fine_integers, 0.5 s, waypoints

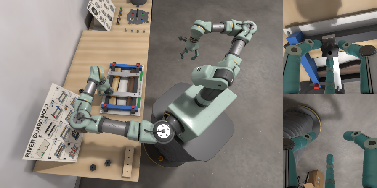R 334 -355 170, 0 1 -100, -29 -96 -1, 64, tips 0 -40 147, 35 20 147, -35 20 146. L 517 258 102, 1 -1 -100, 91 -42 2, 40, tips 0 28 147, 24 -14 147, -24 -14 147. Base. Camera 6 358 1002, 34 -27 -90, -65 -76 -1
33422,-35467,16977,-31033,4536,4,6405,0,-3998,14693,3469,2002,14676,-3466,2005,14647,51690,25821,10205,26351,16817,108,4011,0,2779,14688,2440,-1433,14685,-2427,-1411,14674,0,0,0

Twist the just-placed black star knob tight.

33416,-35457,16980,-31041,4536,3,6395,0,-4080,14637,3511,2015,14654,-3517,2041,14655,51727,25797,10177,21556,22587,64,4030,0,2752,14693,2454,-1447,14678,-2433,-1425,14669,3,13,-2
